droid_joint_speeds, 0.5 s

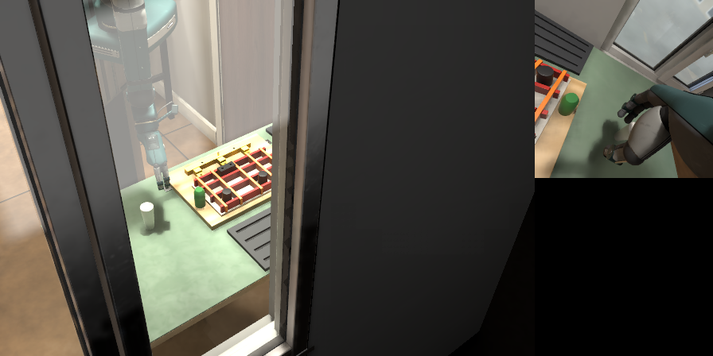R joints 49 52 134 -39 4, 327 -282 113, -2 8 -100, 61 -79 -7, 50, tips 16 14 124, 24 79 125, 6 79 125. Torso joints 838. Base. Camera 1104 -1374 1257, -29 69 -66, 92 39 1

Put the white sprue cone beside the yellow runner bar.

[0.23, 0.08, -0.32, 0.30, -0.18, 0.48, 0.000, 0.000, 0.000, 0.000, 0.000, 0.000, 0.000, 0.000, 0.000, 0.000, 0.000, 0.000, 0.000]
